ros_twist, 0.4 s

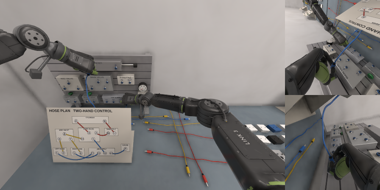R 631 117 982, 64 23 -73, -4 96 26, 3, tips 19 34 106, 19 57 108, 7 45 63, -10 43 56, -21 42 51. L 564 268 1244, 71 18 -68, 1 97 26, 4, tips 17 -32 107, 19 -56 108, 7 -45 63, -10 -43 56, -22 -42 51. Base. Head 0 37. Camera 108 2 1451, 80 0 -60, 0 -100 0

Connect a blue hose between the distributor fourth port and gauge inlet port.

right_twist: {linear: {x: -0.007, y: 0.000, z: 0.000}, angular: {x: 0.00, y: 0.00, z: 0.00}}
right_gripper: {position: 0.000}
right_thumb: {thumb_x: 0.000, thumb_y: 0.000, thumb_z: 0.000}
right_index: {index_x: 0.000, index_y: 0.000, index_z: 0.000}
right_middle: {middle_x: 0.000, middle_y: 0.000, middle_z: 0.000}
right_ring: {ring_x: 0.000, ring_y: 0.000, ring_z: 0.000}
right_little: {little_x: 0.000, little_y: 0.000, little_z: 0.000}
left_twist: {linear: {x: 0.000, y: 0.000, z: 0.000}, angular: {x: 0.00, y: 0.00, z: 0.00}}
left_gripper: {position: 0.001}
left_thumb: {thumb_x: 0.000, thumb_y: 0.000, thumb_z: 0.000}
left_index: {index_x: 0.000, index_y: 0.000, index_z: 0.000}
left_middle: {middle_x: 0.000, middle_y: 0.000, middle_z: 0.000}
left_ring: {ring_x: 0.000, ring_y: 0.000, ring_z: 0.000}
left_little: {little_x: 0.000, little_y: 0.000, little_z: 0.000}
cmd_vel: {linear: {x: 0.000, y: 0.000}, angular: {z: 0.000}}
head: {pan: 0.00, tilt: 0.00}
